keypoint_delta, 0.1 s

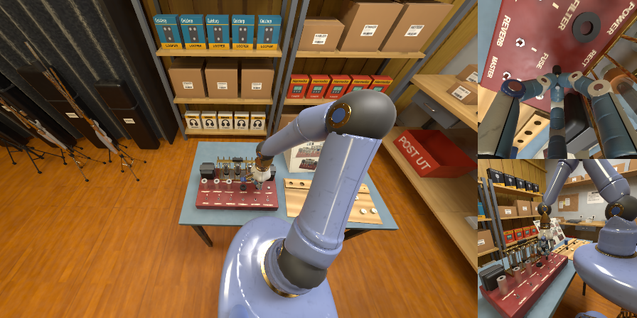R 93 692 384, -3 100 1, 0 -1 100, 1, tips 0 -9 146, 8 4 146, -7 4 146. Base. Head 0 52. Camera 795, 0 79 61, 100 0 0

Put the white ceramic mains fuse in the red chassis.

R500505499500501507500500498t501508497i491494495m507496496 B500500500
